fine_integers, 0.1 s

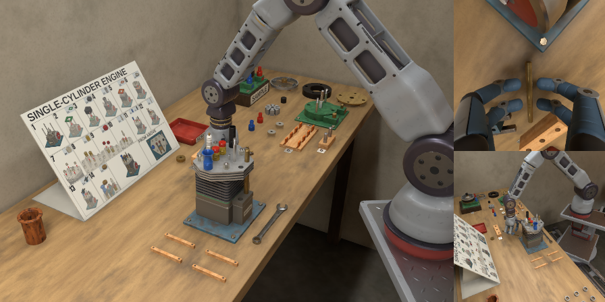R 708 -359 22, 0 0 -100, 99 15 0, 22, tips 18 -19 130, 18 19 130, -18 19 130, -18 -19 130. Base. Camera 755 753 761, -5 -85 -52, -100 6 0
70806,-35919,2151,-20454,-23807,3,2156,1842,-1901,13033,1842,1855,13033,-1842,1854,13041,-1842,-1859,13020,0,0,0

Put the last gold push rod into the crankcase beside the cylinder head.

70840,-35783,-49,-20464,-23818,0,2199,1842,-1962,13045,1842,1931,13040,-1842,1892,13097,-1842,-1890,13077,3,3,2
